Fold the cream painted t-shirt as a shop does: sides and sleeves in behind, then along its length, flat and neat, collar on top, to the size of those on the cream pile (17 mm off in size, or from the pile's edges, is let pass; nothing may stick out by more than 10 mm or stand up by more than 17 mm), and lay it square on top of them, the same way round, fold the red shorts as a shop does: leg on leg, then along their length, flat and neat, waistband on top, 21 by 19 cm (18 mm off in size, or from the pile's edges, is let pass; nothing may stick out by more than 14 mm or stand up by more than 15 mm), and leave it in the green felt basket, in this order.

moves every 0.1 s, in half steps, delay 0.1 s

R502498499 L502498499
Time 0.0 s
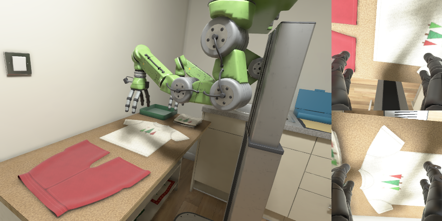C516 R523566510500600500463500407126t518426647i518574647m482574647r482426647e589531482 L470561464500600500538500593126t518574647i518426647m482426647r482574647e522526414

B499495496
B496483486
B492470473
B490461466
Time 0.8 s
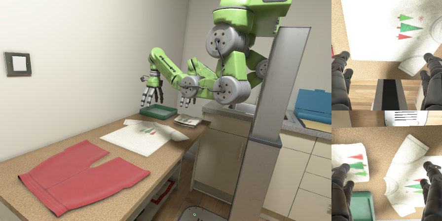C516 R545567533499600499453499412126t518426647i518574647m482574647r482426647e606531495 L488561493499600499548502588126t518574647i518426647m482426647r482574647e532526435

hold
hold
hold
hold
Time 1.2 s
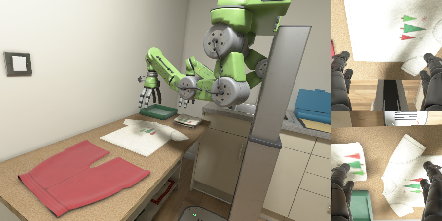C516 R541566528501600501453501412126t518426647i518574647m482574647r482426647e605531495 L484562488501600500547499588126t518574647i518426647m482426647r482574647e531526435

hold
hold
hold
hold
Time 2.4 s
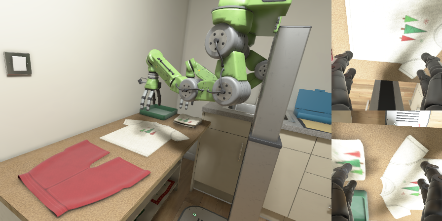C516 R541570530501600500463500407113t518434649i518563650m482563650r482437650e604533496 L485565487500600500537500593111t518565649i518438650m482438650r482563650e532530433

R488524499500472500500t500498498r500496497e495514503 L497528477500472500500t500498500i500504500m500504500r500496500e508516485
R487528500500470500500t500495496i500510495m500510495r500490495e496502502 L496532475500470500500t500488500i500518500m500518500r500482500e508520482
R482530501500468500500t500501498i500503497m500503497r500497497e498494501 L495534473501468502500t500501498i500495497m500495497r500505497e508522482
R482532501501468502500t500506500i500498499m500498499r500502499e496494502 L494536472500466500500t500500497i500494496m500494496r500506496e508522482
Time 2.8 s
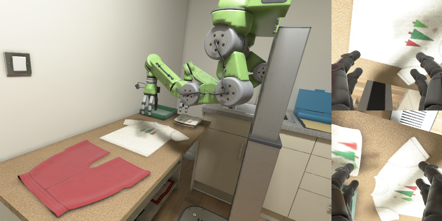C516 R538575531501600500481500402115t518434647i518565647m482565647r482435647e603535496 L484571483501600500520500598091t518556650i518449651m482449651r482551651e533532431

R481532499501466502500t500507500i500496500m500496500r500504500e500496500 L493536470500466500500t500503497i500490496m500490496r500510496e508520482
R482532501501466502500t500506500i500495500m500495500r500505500 L494536472500466500500t500497499
R482532501501466502500t500502500i500493500m500493500 L494536472498466501500t500494500i500503499m500503499r500497499
R482532501501466502500i500496500m500496500r500504500 L494536472498466501500i500504500m500504500r500496500
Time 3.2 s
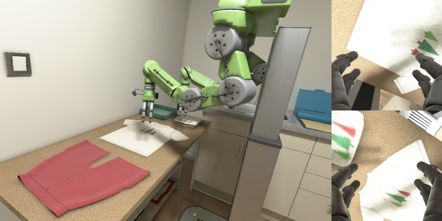C516 R534582531501600500505500400103t518442647i518561647m482561647r482439647e601534497 L482578478501600500495500600101t518558647i518441647m482441647r482559647e535537427

R482532501501466502500t500503500i500496500m500496500r500507500 L494536472500466500500t500495500i500505500m500505500r500495500
R483532502500466500500t500508500i500496500m500496500r500505500 L494538472500466500500t500498500i500505500m500505500r500495500
R483530502500466500500t500510500i500493500m500493500r500506500 L494536472501466502500t500496500i500505500m500505500r500495500
R482530501501466502500t500508500i500495500m500495500r500505500 L494536472501466502500t500494500i500505500m500505500r500495500
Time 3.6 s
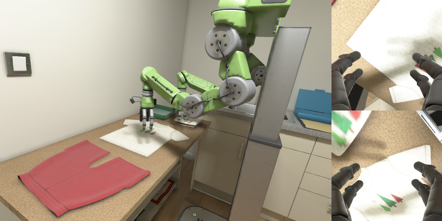C516 R529589531501600500532499405090t518448647i518554647m482554647r482446647e598537499 L480587471500600500468500595090t518553647i518447647m482447647r482553647e537544424

R482532501501466502500t500506500i500494500m500494500r500507500 L494536472500466500500t500496500i500505500m500505500r500495500
R484532500501466502500t500505500i500495500m500495500r500505500 L494536472500466500500t500493500i500505500m500505500r500495500
R482532501501466502500t500505500i500493500m500493500r500507500 L493536474500468500500t500493500i500507500m500507500r500493500
R482530501501468502500t500505500i500495500m500495500 L494538472500468500500t500493500i500505500m500505500r500495500
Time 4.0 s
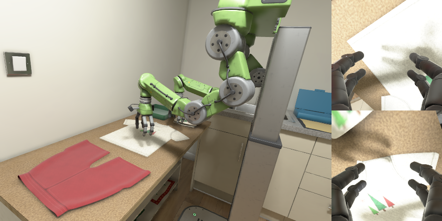C516 R525596532501600500554500416076t518455647i518548647m482548647r482453647e595539500 L478595466500600501446500584076t518545647i518453647m482453647r482547647e539549421

R482532501500468500500t500506500i500493500m500493500r500507500 L494536472500466500500t500494500i500507500m500507500r500493500
R483530502500466500500t500506500 L494536472500466500500t500495500
R483532502499466503500t500504500i500493500m500493500r500505500 L493536474498466501500t500496500i500505500m500505500r500495500
R483530502499468503500t500505500r500505500 L494534476498468501500t500495500i500505500m500505500r500495500
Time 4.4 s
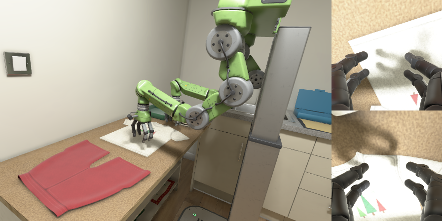C516 R521603532501600500573500432063t518462647i518541647m482541647r482459647e592541502 L477603460501600500427500569063t518538647i518459647m482459647r482541647e540553419

R487528500501472502500t500505500i500495500m500495500r500505500 L496530475500472500500t500495500i500505500m500505500r500495500
R488522499501476502500t500505500i500495500m500495500r500505500 L496526480500476500500t500495500i500505500m500505500r500495500
R490518499501480502500t500504500i500495500m500495500r500505500 L497522481501478502500t500496500i500505500m500505500r500495500
R491514500500484500500i500495500m500495500r500505500 L497516486501484502500i500505500m500505500r500495500
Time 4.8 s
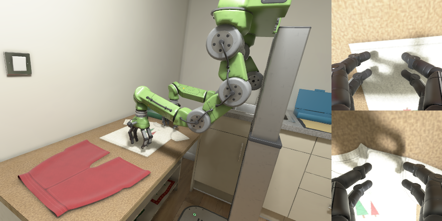C516 R519608532500600500584500446052t518468647i518535647m482535647r482465647e589543502 L475608456500600501416500554051t518532647i518465647m482465647r482535647e541556417

R494512501500486500500t500503499 L501512488500488500500t500495499i500507499m500507499r500493499
R496506502501490502500t500511498i500485497m500485497r500515497 L501508493500492500500t500485496i500521495m500521495r500479495
R500504500t500501500i500498500m500498500r500502500 L500506496498494501500t500497499i500504499m500504499r500496499
R502502499500498500500 Lt500504501i500497501m500497501r500503501
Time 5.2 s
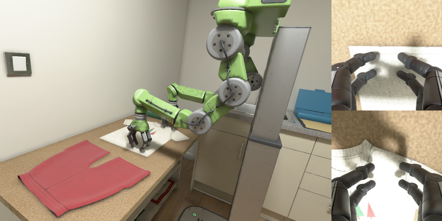C516 R517610533500600500588500452034t518475646i518525645m482525645r482475645e588543503 L475611454500600500412500548027t518522644i518479644m482479644r482521644e542556417

R502500499m500505501
hold
Rt500499500
Lm500499500
Li500499500r500501500
L504498498
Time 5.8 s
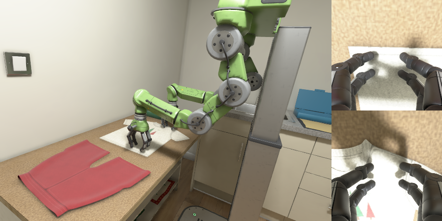C516 R517610533500600500588500452045t518470647i518530647m482530647r482470647e588543503 L475611454500600500412500548044t518530646i518470646m482470646r482530646e542556417

R504498498
hold
hold
hold
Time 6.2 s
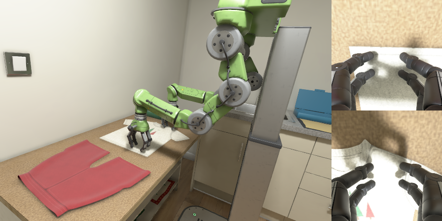C516 R518610532500600500588500452045t518470647i518530647m482530647r482470647e588543503 L475611454500600500412500548044t518530646i518470646m482470646r482530646e542556417

R502500499 L503500501
R502504499 L503504501
R502506499 L502506499
R502508499 L502508499
R500508500 L502508499
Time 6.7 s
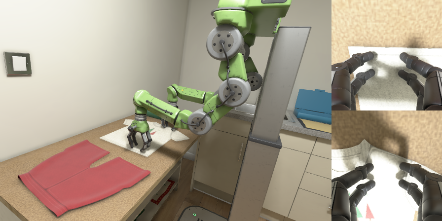C516 R518612532500600500588500452045t518470647i518530647m482530647r482470647e588544503 L475612454500600500412500548044t518530646i518470646m482470646r482530646e542557417

R500506500 L502508499
R502506499 L502506499
R504506500 L502506499
R502506499 L502506499
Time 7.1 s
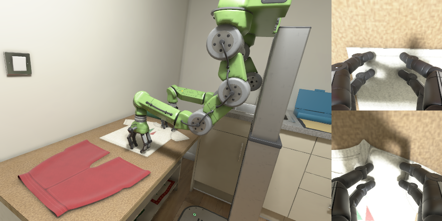C516 R518613532500600500588500453045t518470647i518530647m482530646r482469647e588544503 L475613454500600500412500548044t518530646i518469646m482470646r482530646e542557417

R502508499 Lt500501500
hold
hold
Rt500502500i500498500m500498500r500502500 Lt500499501i500502501m500502501r500498501
Rt500509498i500487497m500488497r500513497 Lt500491498i500513497m500513497r500487497
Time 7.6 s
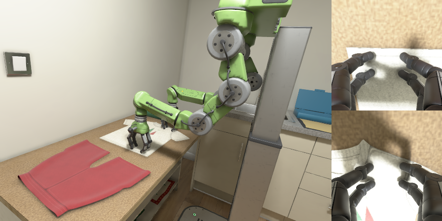C516 R518613533500600500588500452045t518470647i518531646m482530646r482469647e588544503 L475613454500600500412500548044t518530646i518470646m482470646r482530646e542557417

Rt500518495i500474492m500475492r500526492 Lt500480494i500528491m500528491r500472491
Rt500523492i500467488m500468488r500533488 Lt500475491i500535486m500535486r500465486
Rt500515496i500480494m500480494r500520494 Lt500485496i500519494m500519494r500481494
R502500499t500505500i500495500m500495501r500505500 Lt500496501i500503502m500505501r500495501
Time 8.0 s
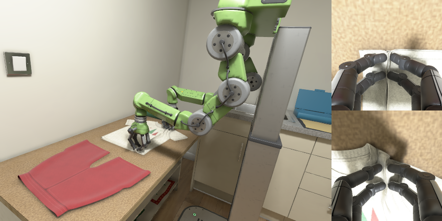C516 R518614533500600500588500452001t518489641i518505639m482508640r482492640e588545503 L475614454500600500412500548001t518511641i518494639m482492640r482508640e542557417

R502500499t500500502i500503504m500500503r500501502 L502500499t500500502i500498503m500501502r500499502
R502504499t500499502i500504504m500502503r500499502 L502504499t500501502i500497503m500499502r500501502
R502506499t500499502i500505503m500503502r500498502 L502508499i500497503m500499502r500501502
Rt500498502i500504502m500503502r500497502 Lt500502502i500496503m500497502r500503502
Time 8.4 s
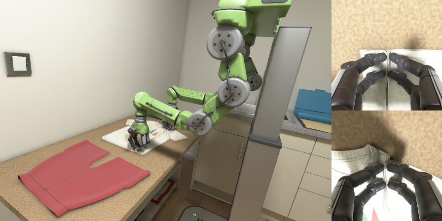C516 R517614533500600501588500452003t518489643i518508643m482509643r482491643e588545503 L475614454500600500412500548003t518511643i518491643m482491643r482509643e542557417

Ri500504502m500504502r500497502 Lt500503502i500496502m500497502
Rt500497502i500504502m500504502r500496502 Lt500503502i500496502r500504502
Ri500504502m500504502 L502506499i500496502m500496502
Rt500494502i500506502m500506502r500494502 Lt500506502i500493502m500494502r500506502
R502506499t500490503i500511503m500511503r500489503 Lt500510503i500489503m500489503r500511503
Rt500487503i500514503m500514503r500486503 Lt500513503i500486503m500486503r500514503
R503506501t500488502i500513502m500513502r500487502 Lt500513502i500487502m500486502r500514502
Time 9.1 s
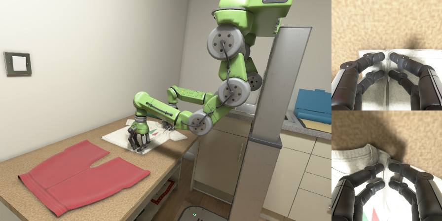C516 R517614532500600501588500452012t518485645i518514645m482514645r482486645e588545503 L475613454499600500412499548012t518514645i518486645m482487645r482513645e542557417

Rt500489502i500512502m500512502r500488502 Lt500512502i500487502m500487502r500513502
R502506499t500491502i500511502m500511502r500490502 Lt500510502i500489502m500489502r500511502
Rt500492502i500510502m500510502r500491502 L504508498i500490502m500490502r500510502
Rt500497501i500504501m500505501r500496501 L504508498t500502501i500496501m500496501r500503501
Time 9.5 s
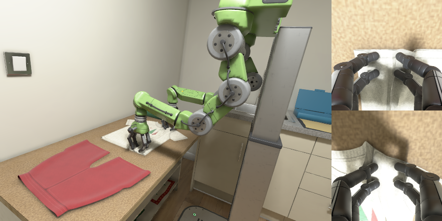C516 R517613533500600500588500452031t518476647i518523646m482523646r482477646e588544503 L475613455499600500412499548031t518524646i518477646m482477646r482523646e542557417

Rt500507498i500490498m500491498r500510498 Lt500492498i500511497m500511497r500489497
Rt500518494i500477492m500476492r500523492 Lt500480493i500527490m500527490r500472490
R504506498t500526489i500465484m500465484r500535484 L504506498t500471487i500539480m500539480r500460480
Rt500524489i500468483m500468483r500532483 L502504499t500475489i500532483m500532483
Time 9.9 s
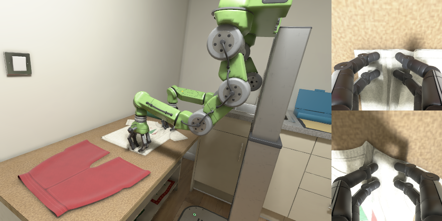C516 R518614532500600500588500452009t518486643i518511642m482511642r482489642e588545503 L475614454500600500412500548005t518513643i518492641m482491641r482509642e542557417

R503500501t500512495i500484493m500482492r500518492 L502502499t500487495i500517493m500520491r500480491
R503502501t500506499i500492498m500490497r500510497 Lt500493498i500509498m500511497r500488496
R502504499t500503501i500497501m500495500r500505500 L504504498t500497500i500505500m500506499r500493499
R502508499t500501501i500499501m500498500r500503500 L502506499t500498501i500501501m500503500r500496500
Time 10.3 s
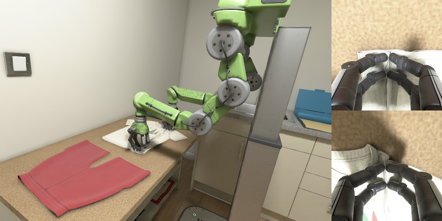C516 R518614533500600500588500452000t518490643i518506642m482508642r482492642e588545503 L475614454500600500412500548001t518511643i518494641m482492642r482508643e542557417

Rt500500501i500501502m500500501r500501501 Lt500500501i500499502m500501501r500499501
R502508499t500499501i500501501m500500501r500500501 L502508499t500501501i500498502m500500501r500500501
Rt500497502i500503502m500502502r500498502 Lt500503501i500496502m500498501r500502501
Rt500494502i500508502m500506502r500493502 Lt500506502i500492503m500494502r500507502
R502506499t500492503i500510503m500509503r500490503 Lt500508503i500490503m500491503r500510503
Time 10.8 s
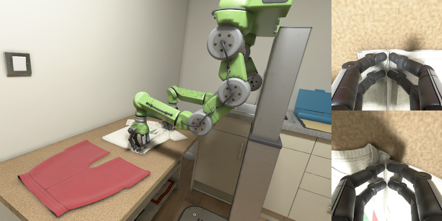C516 R517614533500600501588501452003t518490644i518509644m482509644r482491644e588545503 L475614454499600500412499548003t518511644i518492644m482491644r482509644e542557417

Rt500491503i500510503m500510503r500489503 L502506499t500508503i500489503m500490503r500510503
Rt500491503i500510503m500510503r500489503 Lt500509503i500489503m500489503r500511503
Rt500493503i500507503m500508503r500492503 Lt500506503i500491503m500492503r500508503
R502508499i500506503m500507503 Lt500504502i500495502m500496502r500504502
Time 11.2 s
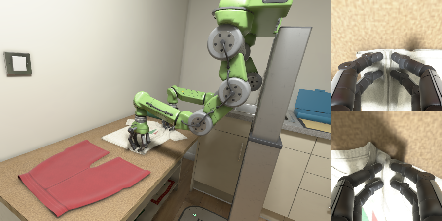C516 R517614533500600501588500452015t518485646i518515645m482515645r482484645e588545503 L475613454499600500412499548015t518516646i518485645m482485645r482515645e542557417

R504506498t500501500i500498500m500498500r500502500 Lt500496499i500507498m500507498r500493498
Rt500508497i500488496m500488496r500512496 L504508498t500489496i500516494m500516494r500483494
Rt500515494i500480491m500480491r500521491 Lt500484493i500523489m500524489r500476489
Rt500522489i500471484m500471484r500530484 Lt500478489i500529483m500530483r500470482
